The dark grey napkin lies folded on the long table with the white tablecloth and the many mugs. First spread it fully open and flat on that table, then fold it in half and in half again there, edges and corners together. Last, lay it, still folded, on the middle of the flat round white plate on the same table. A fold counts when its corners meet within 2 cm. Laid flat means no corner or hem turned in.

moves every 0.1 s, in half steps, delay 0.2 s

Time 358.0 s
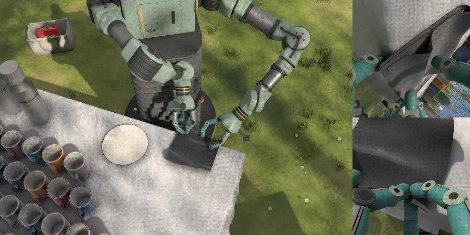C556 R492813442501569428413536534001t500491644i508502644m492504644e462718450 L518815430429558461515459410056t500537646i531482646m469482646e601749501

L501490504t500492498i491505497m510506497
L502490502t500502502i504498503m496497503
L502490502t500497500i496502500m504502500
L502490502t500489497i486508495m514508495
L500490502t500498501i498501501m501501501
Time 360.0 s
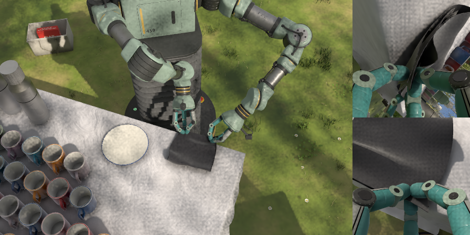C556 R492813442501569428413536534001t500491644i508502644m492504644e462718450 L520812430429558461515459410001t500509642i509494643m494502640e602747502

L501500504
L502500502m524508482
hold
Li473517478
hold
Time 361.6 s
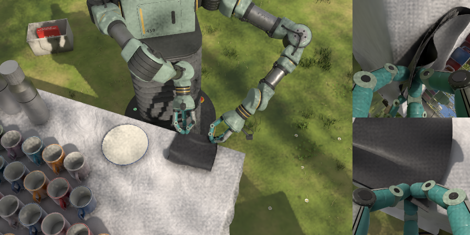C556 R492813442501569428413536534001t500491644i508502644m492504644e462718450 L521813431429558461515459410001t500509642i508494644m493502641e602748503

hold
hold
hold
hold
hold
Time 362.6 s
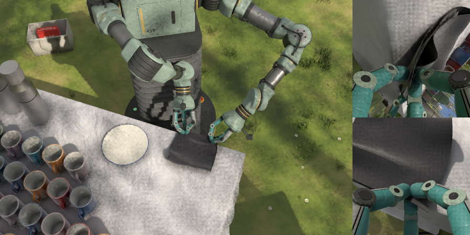C556 R492813442501569428413536534001t500491644i508502644m492504644e462718450 L521813431429558461515459410001t500509642i508494644m493502641e602748503

hold
hold
hold
hold
hold
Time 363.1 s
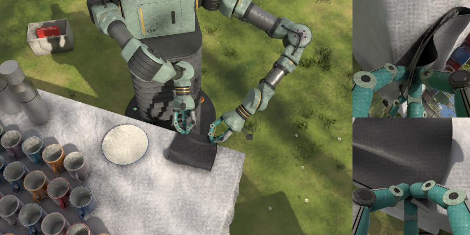C556 R492813442501569428413536534001t500491644i508502644m492504644e462718450 L521813431429558461515459410001t500509642i508494644m493502641e602748503

hold
hold
hold
hold
hold
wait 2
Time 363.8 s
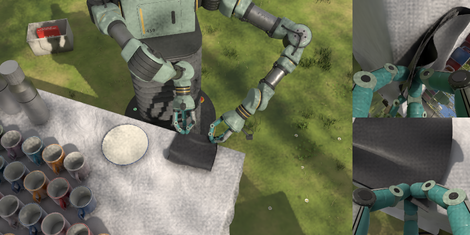C556 R492813442501569428413536534001t500491644i508502644m492504644e462718450 L521813431429558461515459410001t500509642i508494644m493502641e602748503

R498494502502500500500 L496492501
R498490502 L496488499502500498500
R498486500504500501500 L494484497503500496500
R498486500504500501500 L495482495
R498484500504500499500 L495484495501500494500
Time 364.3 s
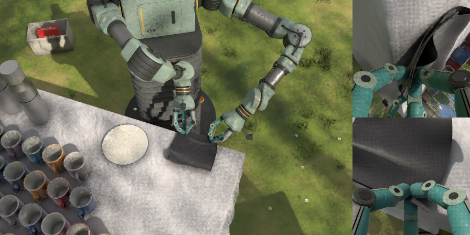C556 R492812442501570428413536535001t500491644i507502644m492504644e462718450 L520813431429559461515459410001t500509642i508494644m493502641e602747503

R496482499506500499500 L495480493503500494500
R491472490510498500500 L490470488504500490500
R485462479514496500500 L485460481506500487500
R480452472518494501500 L480450474507502483500e479436448
R479448470520494501500 L478446472509502481500e473434445
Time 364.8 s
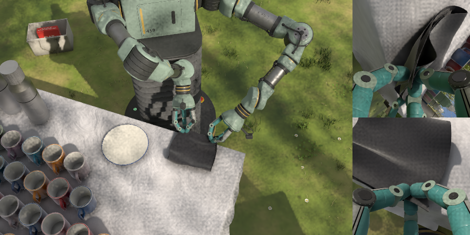C556 R492809441501573431413535536001t500491644i507502644m492504644e458715448 L520810429431562463514461409001t500509642i508494643m493502641e601743500

R479446470520494499500 L478444472509502481500e471432446
R481448470518494499500 L482448475509502481500
R485462479514494498500 L487462482
L491476490503500492500
hold
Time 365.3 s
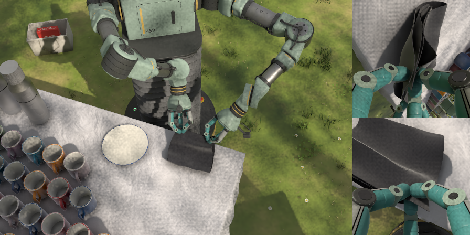C556 R489800435503581441412530537001t500491644i507502643m492504644e442705443 L516800423438572468508465407001t500509642i508494644m493502641e597730490

hold
hold
hold
hold
R498494502 L498494502
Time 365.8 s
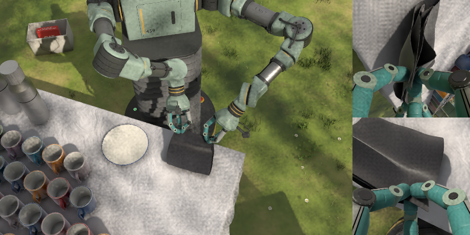C556 R488798434504583445411529536001t500491644i507502643m492504644e438703442 L516798422440574469507466406001t500509642i508494643m493502641e595727488

R498484502e504486501 L500484502e498490498
R498466502e504470501 L500466502e498474498
R498448502e502452500 L500448502e498454498
R497434504e498442500 L498434502e498444498
R497428504e496436501 L497426504e498438498
R497434504e498442500 L497432504e498442498
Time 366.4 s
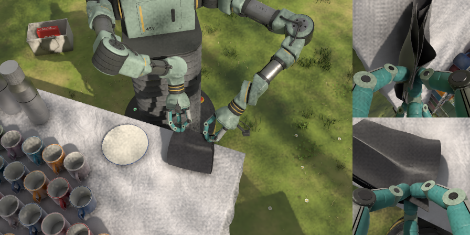C556 R488794433504583444411529536001t500491644i507502643m492504644e438699442 L516794422440574469507466406001t500509642i508494644m493502641e595723488

R498436502e498442500 L497436504e498444498
R498440502e500446498 L500442502e498446498
R498438502e498442500 L498438502e498444498
R498442502e500448498 L498442502e496448497
R495448503e500452498 L497446504e497450495
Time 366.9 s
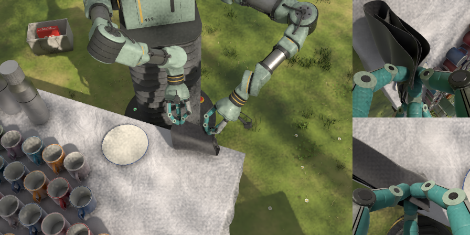C556 R488780434504583445411529536001t500491644i507502643m492504644e438686443 L516780422440574469507466406001t500509642i508494643m493502641e596710488

R495458503e503460496 L497456504e497456495
R498472502e501478496 L498470502
R498486502e502490498 L498486502
Re500502500
hold
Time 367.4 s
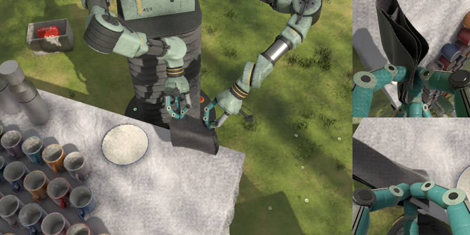C556 R488771434504583444411529536001t500491644i507502643m492504644e438676442 L516771422440574469507466406001t500509642i508494643m493502641e595700488

hold
hold
hold
hold
hold
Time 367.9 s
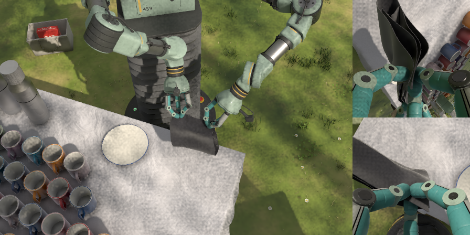C556 R488771433504583444411529536001t500491644i507502643m492504644e438676442 L516771422440574469507466406001t500509642i508494643m493502641e595699488

hold
hold
hold
hold
hold
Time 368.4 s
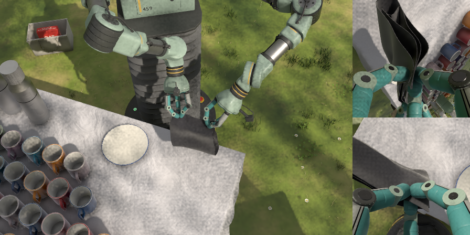C556 R488771433504583444411529536001t500491644i507502643m492504644e438676442 L516771422440574469507466406001t500509642i508494643m493502641e595699488

hold
R497494504 L498492502
R497482504e498488498 L498482502e498488498
R497466504e498472498 L498466502e498472498
R496446501e500452498 L497446504e498452498
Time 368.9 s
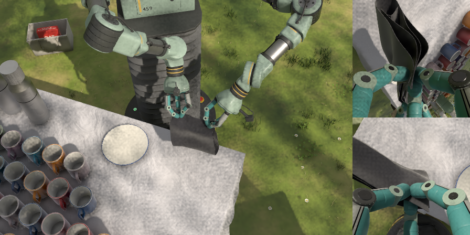C556 R488770434504583445411529536001t500491644i507502643m492504644e438676443 L516770422440574469507466406001t500509642i508494643m493502641e595699488

R495434503e498440500 L499432504e498440498
R495426503e496434501 L497424504e498434498
R497430504e496438499 L498428502e498438498
R498434502e498442500 L498434502e498442498
R498438502e498444498 L497438504e498446498
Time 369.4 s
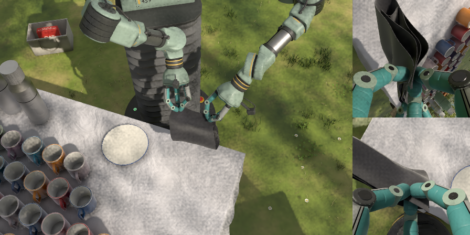C556 R488759434504583444411529536001t500491644i507502643m492504644e438666443 L516759422440574469507466406001t500509642i508494643m493502641e596690488

R498436502e498442498 L499438504e498444498
R497438504e500444500 L497438504e498444498
R497442504e500448498 L497444504e497448495
R495450503e502454498 L498450502e495452495
R496464501e503466496 L498462502e495462495
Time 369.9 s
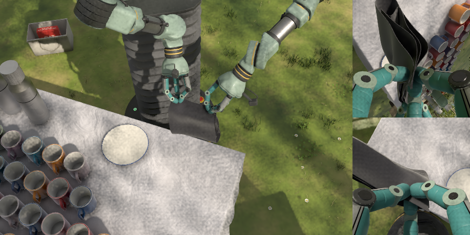C556 R488746433504583445411529536001t500491644i507502643m492504644e437653443 L516746422440574469507466406001t500509642i508494643m493502641e596677488

R496478501e504482499
Re500496498
hold
hold
hold
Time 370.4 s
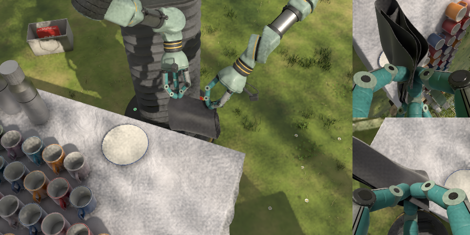C556 R488741433504583445411528536001t500491644i507502643m492504644e438646442 L516741422440574469507466406001t500509642i508494643m493502641e595670488

R497496504 L497494504
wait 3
R492498499 L494496501
R472500485500492500500 L473500493500492498500
R445506468502484502500 L450504485500486498500
R425508455504476503500 L428508480502480498500
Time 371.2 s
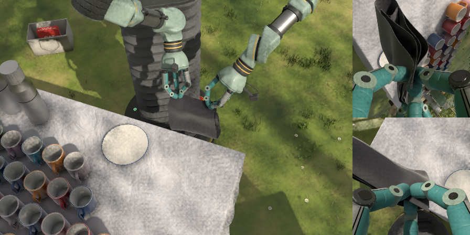C556 R488741433504583445411529536001t500491644i507502643m492504644e438646442 L516741422440574469507466406001t500509642i508494643m493502641e595670488

R414510447504472503500 L419510476502478498500
R414510447504472501500 L417510476502476498500
R416512447504472501500 L419510476500476498500
R417512451504472501500e362530503 L421512478500476498500
R419516454504472501500e350548509 L420516480500476498500
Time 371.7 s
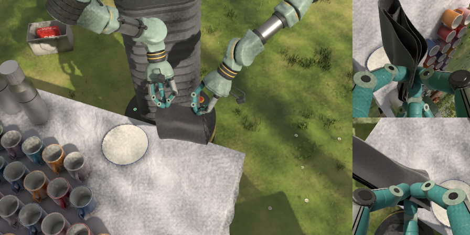C556 R475743425511584447407527523001t500491644i507502643m492504644e420646440 L504743417445575463518467407001t500509642i508494643m493502641e587670478

R415526461502476500500e349568515 L418524484500478500500
R412534467500480500500e362578523 L415534487500482500500
R411542473498484500500e371584531 L414542491500484500500
R411546477498484500500e382586539 L414548495500486498500
R412550481498484500500e389582544 L415550498498486498500
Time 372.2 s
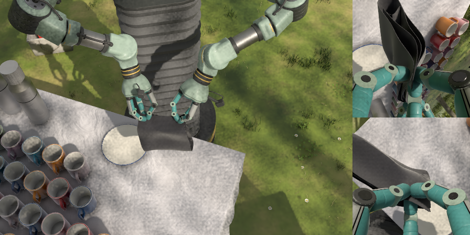C556 R459748415520586452404526507001t500491644i507502643m492504644e391655441 L488748413452576456532468411001t500509642i508494643m494502641e575679469

R414550481498484500500e398578552 L415550498498486500500e441542480
R414552481498484500500e410568554 L417550498500484500500e411560477
R414550481500486500500e420560555 L417550496500484500500e408556480
R414550481498486500500e432548551 L415550498500484498500e403558485
R414550481498486500500e443538547 L417552496500486498500e402554489
